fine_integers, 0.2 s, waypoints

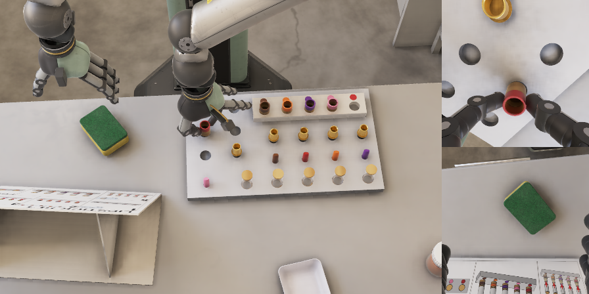R 451 -252 1076, 0 0 -100, 0 100 0, 126, tips 0 -75 145, 23 74 147, 0 74 147, -23 74 147. L 469 -8 946, -3 5 -100, 59 -81 -5, 18, tips 0 18 145, 23 -97 134, 0 -17 146, -23 -96 135. Base. Camera 1197 31 2255, -46 0 -89, 3 100 -2
45075,-25170,107573,11,-31404,-18,12610,0,-7531,14509,2303,7363,14674,0,7363,14674,-2303,7363,14674,46857,-835,94625,-29390,-9547,154,1751,0,1803,14471,2303,-9718,13394,0,-1719,14606,-2303,-9589,13487,0,0,0

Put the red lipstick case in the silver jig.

45051,-25149,107587,23,-31414,-5,12610,0,-7528,14510,2303,7361,14675,0,7361,14675,-2303,7361,14675,46541,704,96667,-29385,-9548,165,297,0,1268,14295,2303,-9222,13740,0,-1099,14384,-2303,-9140,13848,-1,4,2
